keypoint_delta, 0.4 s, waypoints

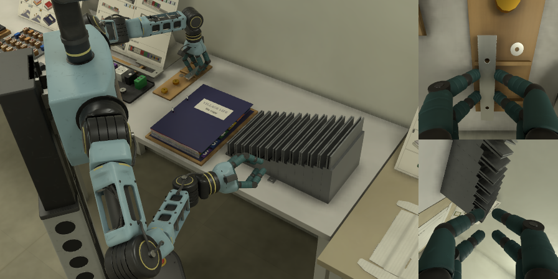R 61 1041 1027, 86 14 48, -22 -76 61, 9, tips 19 -13 131, 19 13 131, -19 13 131, -19 -13 131. L -128 1185 1725, 0 100 0, -78 0 62, 15, tips 19 14 130, 19 -17 131, -19 -17 130, -19 14 130. Base. Camera 1211, -5 67 74, 100 7 0

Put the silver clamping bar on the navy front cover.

R500500500499497503501504497t500501500i500499500m500500500r500501500 L498453492511501491488501509t500476487i500539475m500538476r500464475 B500500500
